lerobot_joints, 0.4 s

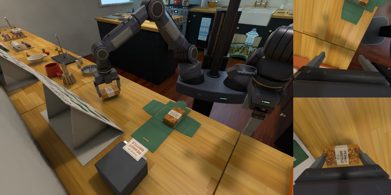R joints 28 29 -20 75 -6 63 91, 414 -560 920, 0 0 -100, -73 68 0, 99. L joints -19 48 15 55 -28 88 -66, 562 32 1040, 0 0 -100, -99 15 0, 110. Torso joints 480. Base. Camera 951 -160 1374, -74 -26 -62, -31 95 -3
{"right_j1.pos": 27.5, "right_j2.pos": 28.6, "right_j3.pos": -19.6, "right_j4.pos": 75.5, "right_j5.pos": -5.5, "right_j6.pos": 63.4, "right_j7.pos": 91.0, "right_grip.pos": 90, "left_j1.pos": -18.6, "left_j2.pos": 47.8, "left_j3.pos": 14.5, "left_j4.pos": 55.3, "left_j5.pos": -27.9, "left_j6.pos": 88.4, "left_j7.pos": -65.6, "left_grip.pos": 100, "t1.pos": 480.5, "forward.pos": 0.0, "left.pos": 0.0, "turn_left.pos": 0.0}

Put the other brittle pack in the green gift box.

{"right_j1.pos": 24.5, "right_j2.pos": 22.6, "right_j3.pos": -13.5, "right_j4.pos": 80.4, "right_j5.pos": -11.7, "right_j6.pos": 65.9, "right_j7.pos": 65.6, "right_grip.pos": 81, "left_j1.pos": -18.6, "left_j2.pos": 47.9, "left_j3.pos": 14.5, "left_j4.pos": 55.3, "left_j5.pos": -27.9, "left_j6.pos": 88.4, "left_j7.pos": -65.6, "left_grip.pos": 100, "t1.pos": 480.5, "forward.pos": 0.0, "left.pos": 0.1, "turn_left.pos": 0.0}
